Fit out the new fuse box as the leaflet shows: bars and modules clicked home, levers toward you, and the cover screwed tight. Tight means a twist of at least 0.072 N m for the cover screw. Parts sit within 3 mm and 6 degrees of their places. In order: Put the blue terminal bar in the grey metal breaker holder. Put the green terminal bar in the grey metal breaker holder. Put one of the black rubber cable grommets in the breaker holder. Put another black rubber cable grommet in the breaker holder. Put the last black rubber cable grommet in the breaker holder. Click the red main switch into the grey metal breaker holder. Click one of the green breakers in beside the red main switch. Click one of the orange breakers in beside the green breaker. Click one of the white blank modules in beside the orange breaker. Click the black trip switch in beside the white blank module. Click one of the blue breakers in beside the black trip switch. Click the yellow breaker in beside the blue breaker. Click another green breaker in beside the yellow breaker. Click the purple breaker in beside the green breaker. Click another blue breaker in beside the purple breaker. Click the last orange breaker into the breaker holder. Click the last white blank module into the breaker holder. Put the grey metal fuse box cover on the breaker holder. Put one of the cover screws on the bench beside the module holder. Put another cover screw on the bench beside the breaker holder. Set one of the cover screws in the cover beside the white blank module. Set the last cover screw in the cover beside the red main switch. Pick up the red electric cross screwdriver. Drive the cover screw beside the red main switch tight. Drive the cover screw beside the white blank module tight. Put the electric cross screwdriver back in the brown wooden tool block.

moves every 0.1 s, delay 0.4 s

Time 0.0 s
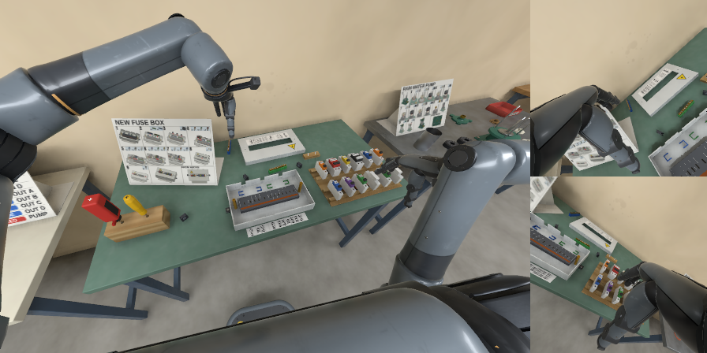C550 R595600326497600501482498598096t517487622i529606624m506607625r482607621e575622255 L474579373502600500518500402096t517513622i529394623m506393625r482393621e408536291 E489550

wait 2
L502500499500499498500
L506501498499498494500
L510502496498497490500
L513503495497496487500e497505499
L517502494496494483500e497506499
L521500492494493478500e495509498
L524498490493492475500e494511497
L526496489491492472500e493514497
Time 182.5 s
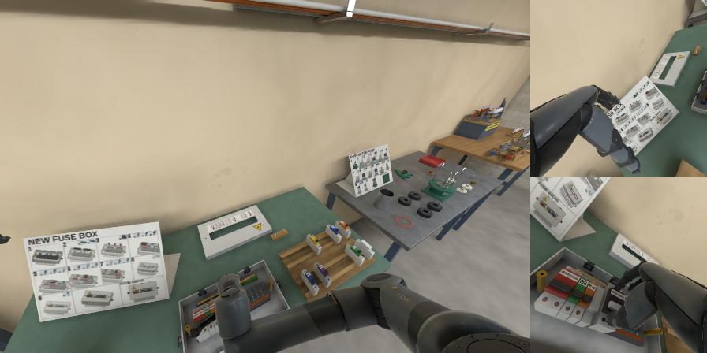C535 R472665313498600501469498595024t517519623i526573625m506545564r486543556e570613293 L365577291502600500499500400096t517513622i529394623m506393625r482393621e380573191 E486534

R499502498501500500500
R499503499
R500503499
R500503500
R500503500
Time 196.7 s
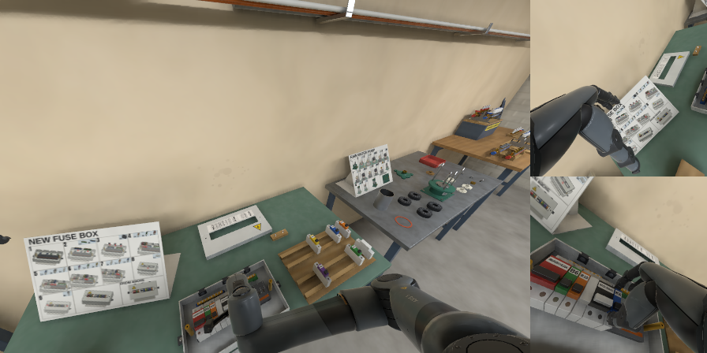C534 R477670316495600501470498595023t516520623i526575625m506545563r486543556e575612293 L365577291502600500499500400096t517513622i529394623m506393625r482393621e380573192 E486534

R501499499i499492499
R501497499t503506499m500500501r500500501
R501496499t502505499i499492499
R500496500i499492499m500499502r500500502
R500496500t501504500
Rr500499501
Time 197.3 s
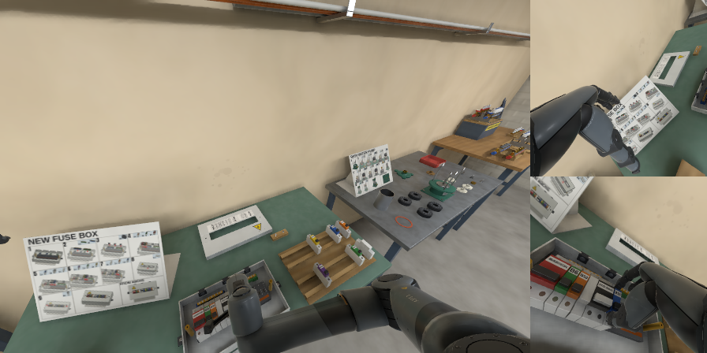C535 R478669315496600501470498595024t517520623i526576625m506545563r486543556e576612292 L365577291502600500499500400096t517513622i529394623m506393625r482393621e381573191 E486534

Rm500500501
hold
Rt500504499i499495499
Rt500501500i500498500
R501496499t500499500i500501500m500500499
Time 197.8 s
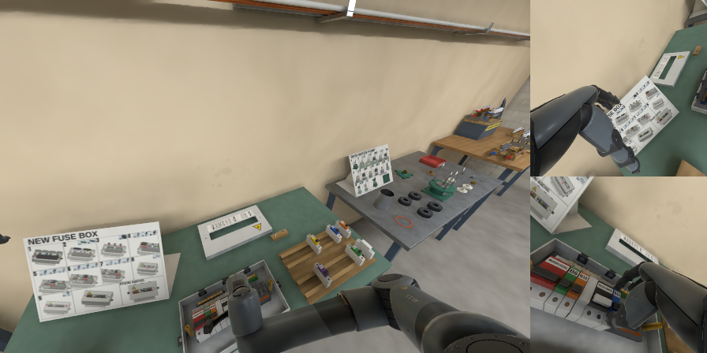C535 R478669315496600501470498595024t518519624i526576625m506544566r487542558e576612292 L365577291502600500499500400096t517513622i529394623m506393625r482393621e381573191 E486534

R501492499t500499500i500501500e501496504
R502488501t500498500i500502500
R508483506500499499500t500496500i500502500m500500501
R516481512t500493500i501506500m500499505r500499504
R527486520500499499500i500504500m500500506r500499505
R536493527t499496500m500500506r500499506e533478502
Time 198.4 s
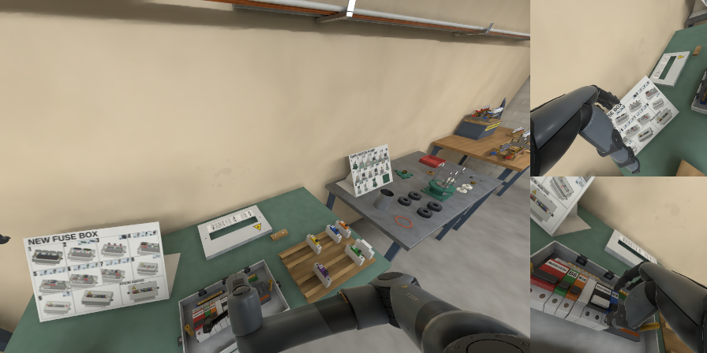C534 R478665315496600501470498595027t518518624i526577625m506544565r487542558e576611294 L365577291502600500499500400096t517513622i529394623m506393625r482393621e380573191 E486534

R540498530m500500505r500500504e535475500
R541499530r500500503e533474497
R541500529m500500502
R540499529
R541499530
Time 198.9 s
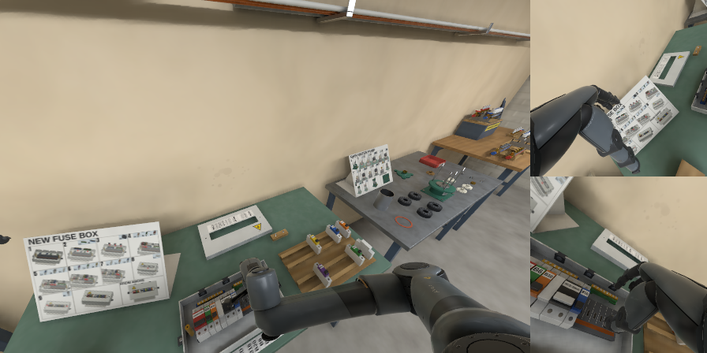C535 R493659327497600501469498595035t517511624i527582625m506544573r487540565e590601295 L365577291502600500499500400096t517513622i529394623m506393625r482393621e380573191 E486534

R542500530
R542501530e520473495
R541500530
R541499531
R541500531
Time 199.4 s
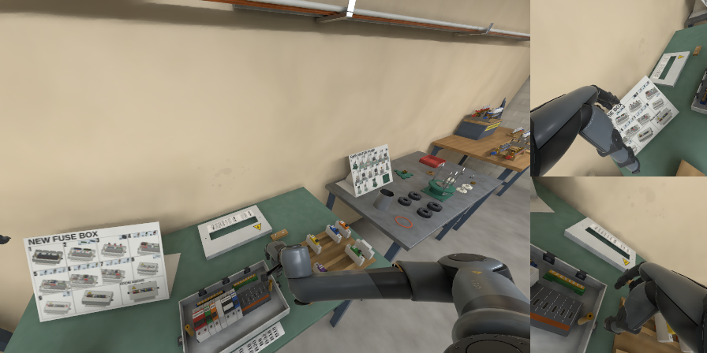C534 R515659343497600501469498595036t517510624i527582625m506544574r487541566e605588291 L365577291502600500499500400096t517513622i529394623m506393625r482393621e381573191 E486534

R541500530
R540499529
R540499530
R539501530
R535506526
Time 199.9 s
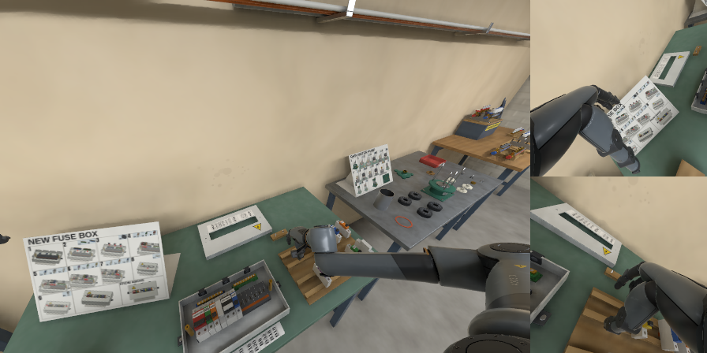C535 R537659359497600501469498595036t517510624i527582625m506544574r487541566e612576288 L365576291502600500499500400096t517513622i529394623m506393625r482393621e380573191 E486534

R530510522e498496505
R520513514
R511514508
R504515502
R501514500
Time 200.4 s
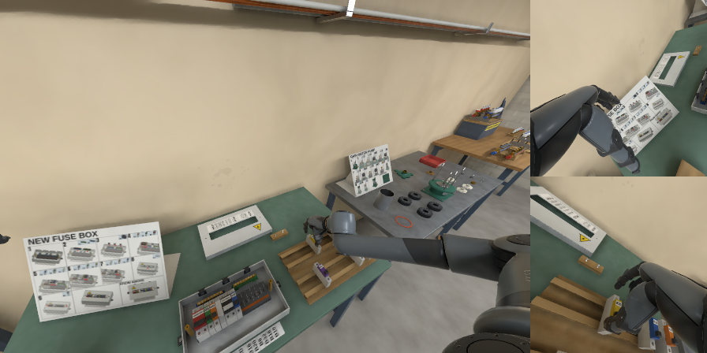C535 R556661373497600501469498595036t517510624i527582625m506544574r487541566e613571289 L365576291502600500499500400096t517513622i529394623m506393625r482393621e380573191 E486534

R500512499
R500509500
hold
hold
hold
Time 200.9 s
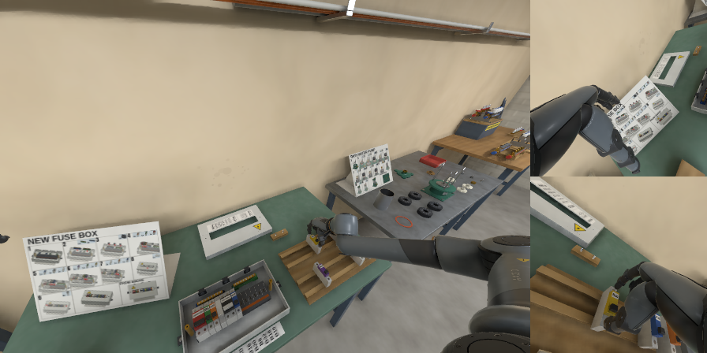C534 R559668375497600501469498595036t517510624i527582625m506544574r487541566e611575290 L365576291502600500499500400096t517513622i529394623m506393625r482393621e380573191 E486534

Rt500504500i500496500
hold
Ri500496500
R500501500t500503500i499495500
Rt500503500i499495500
Rt500503500i499494500
Rt500504500i500498500
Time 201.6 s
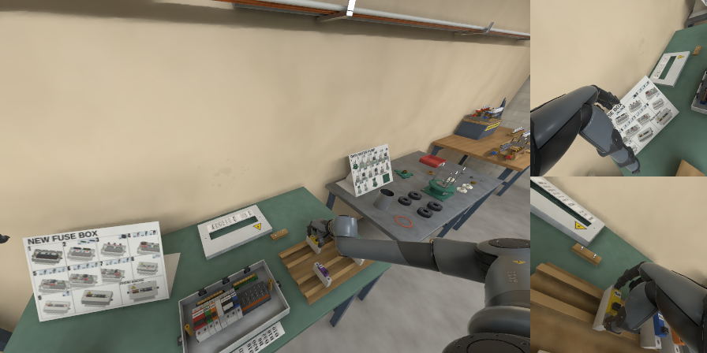C534 R559669376497600501469498595032t517513624i526579625m506544574r487541566e611576290 L365576291502600500499500400096t517513622i529394623m506393625r482393621e380573191 E486534

Rt500504500
Rt500500499i500498500
Rt500507499i499490498m500500499
Rt501515497i498482495m500500497r500500497
Rt502521496i498477493
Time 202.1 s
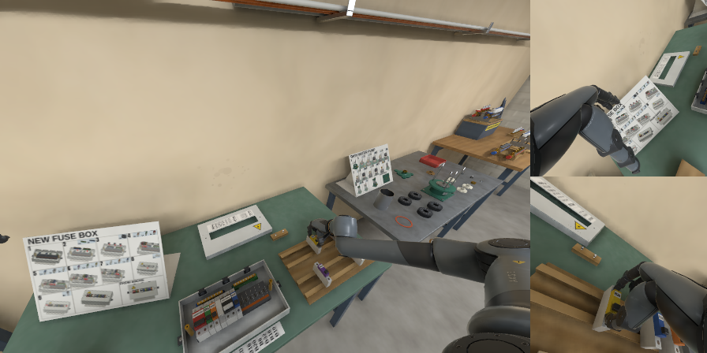C534 R559669376497600501469498595027t517516624i526575626m506544574r487541566e611576290 L365576291502600500499500400096t517513622i529394623m506393625r482393621e380573192 E486534

Rt502521496i498479494m500500497r500500497
R500497500t503522496m500500497r500500497
R501492500m500500497
R499482500m500500497r500500497
R496471499
R489467493t505521496m500500497r500501497
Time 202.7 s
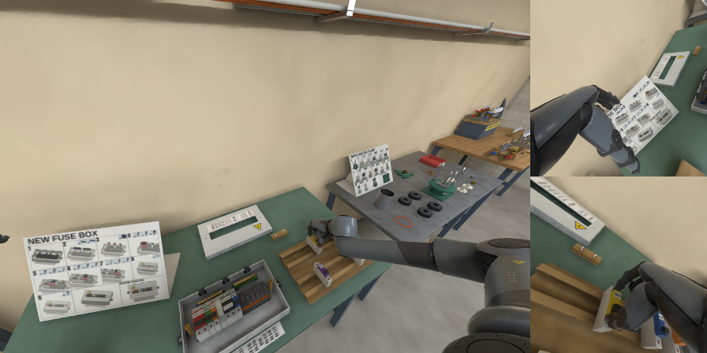C534 R559669375497600501469498595024t515517623i526572625m506544570r487541563e611576290 L365576291502600500499500400096t517513622i529394623m506393625r482393621e380573191 E486534

R479473485
R470483478
R463491473m500501498r500501498
R460496471
R459497471e495509504
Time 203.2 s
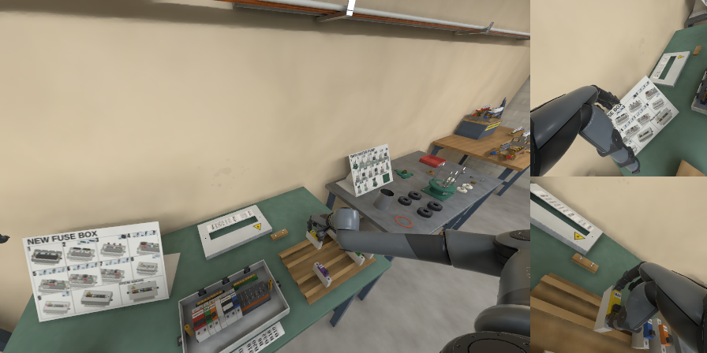C535 R554656372497600501469498595024t515517623i526572625m506544566r487541558e614568289 L365576291502600500499500400096t517513622i529394623m506393625r482393621e380573191 E486534

R460497470
R460496470
R461497470
R461496470
R460497470
